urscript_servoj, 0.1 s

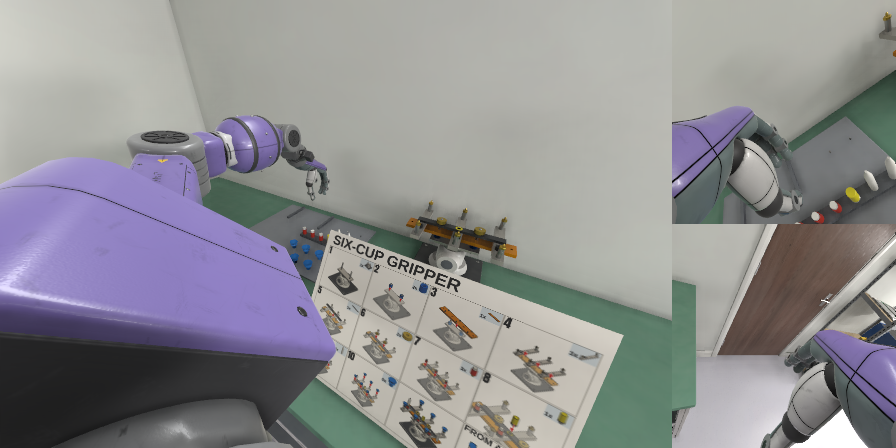R joints 45 110 21 99 103 -92 23, 380 -438 476, 0 0 -100, 98 -18 0, 96, tips 15 -12 123, 21 106 124, 4 106 125, -13 107 122. L joints 70 100 -50 64 102 -49 -5, 386 726 212, 3 1 -100, -87 -49 -3, 36, tips 15 -21 124, 24 -73 125, 6 -73 126, -10 -40 66. Torso joints 432. Base. Head 63 32. Camera 127 80 517, 39 76 -52, 89 -45 0
servoj([0.7929, 1.9181, 0.3641, 1.7209, 1.8024, -1.5976, 0.4031]) # right
rq_move(0) # right
set_thumb([0.015, -0.012, 0.123]) # right
set_index([0.021, 0.106, 0.124]) # right
set_middle([0.004, 0.106, 0.125]) # right
set_ring([-0.013, 0.107, 0.122]) # right
servoj([1.2144, 1.7402, -0.8729, 1.1206, 1.7828, -0.8576, -0.0914]) # left
rq_move(159) # left
set_thumb([0.015, -0.021, 0.124]) # left
set_index([0.024, -0.073, 0.125]) # left
set_middle([0.006, -0.073, 0.126]) # left
set_ring([-0.010, -0.040, 0.066]) # left
set_torso([0.432])
set_base([0.000, 0.000, 0.0000])
set_head([1.1008, 0.5503])

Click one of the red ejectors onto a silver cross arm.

servoj([1.2116, 1.7376, -0.8817, 1.1217, 1.7855, -0.8463, -0.0902]) # left
rq_move(168) # left
set_thumb([0.015, -0.023, 0.124]) # left
set_index([0.024, -0.070, 0.125]) # left
set_middle([0.006, -0.069, 0.126]) # left
set_ring([-0.010, -0.040, 0.065]) # left
set_base([0.000, 0.000, 0.0004])
set_head([1.0988, 0.5503])
